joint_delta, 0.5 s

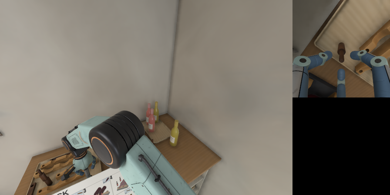R joints -31 42 82 -2 52 20, 502 302 112, 0 0 -100, 98 21 0, 44, tips 0 -30 147, 26 15 147, -26 15 147. Torso joints 321. Base. Camera 50 168 743, 80 -41 -44, -45 -89 0

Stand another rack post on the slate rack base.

R500551499495454505501t500500500i500500500m500500500
